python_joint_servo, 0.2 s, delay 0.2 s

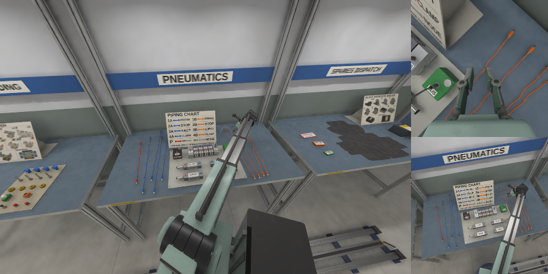R joints 101 88 192 208 31 -84 97, -4 -884 122, 49 -18 -86, -35 -94 0, 24. Torso joints 712. Base. Camera -23 88 852, 20 -74 -65, -96 -27 0
arm.servo_j([1.764, 1.540, 0.192, 0.208, 0.540, -1.460, 1.698])
arm.gripper.move(0.024)
torso.move(0.712)
base.move(0.000, 0.000, 0.000)

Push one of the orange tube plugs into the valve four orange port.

arm.servo_j([1.742, 1.443, 0.188, 0.204, 0.797, -1.021, 1.909])
